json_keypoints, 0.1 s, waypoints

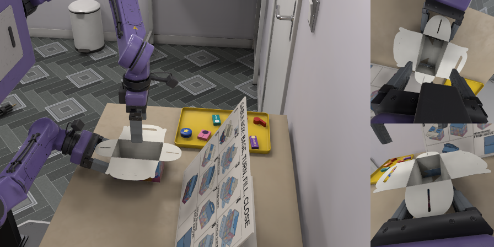R 408 -29 36, 94 0 -34, 0 -100 0, 77. L 473 -18 152, -2 -3 -100, -10 99 -2, 94. Base. Camera 706 -917 837, -10 80 -59, 99 12 0
{"right": {"points": [295.7, -29.5, 77.5, 408.2, 19.5, 35.9, 408.6, -77.9, 36.3]}, "left": {"points": [475.5, -15.2, 271.6, 466.9, 38.4, 150.3, 478.8, -74.9, 153.0]}, "base": [0.0, 0.0, 0.000]}

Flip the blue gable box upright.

{"right": {"points": [295.9, -29.5, 77.0, 408.3, 18.3, 35.3, 408.7, -76.8, 35.8]}, "left": {"points": [474.6, -28.5, 267.4, 473.7, 28.3, 147.3, 474.9, -85.7, 147.4]}}
